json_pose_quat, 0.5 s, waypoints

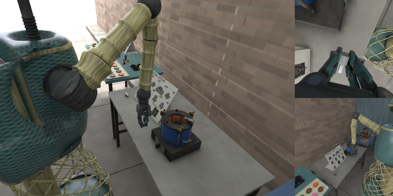R 506 -172 84, 0 0 -100, -92 40 0, 22. Base. Camera -189 -813 892, 63 56 -54, 68 -74 3
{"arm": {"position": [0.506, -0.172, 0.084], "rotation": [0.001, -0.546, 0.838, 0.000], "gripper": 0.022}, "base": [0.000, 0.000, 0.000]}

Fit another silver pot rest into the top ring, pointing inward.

{"arm": {"position": [0.533, -0.245, 0.255], "rotation": [0.002, -0.285, 0.959, 0.001], "gripper": 0.010}}
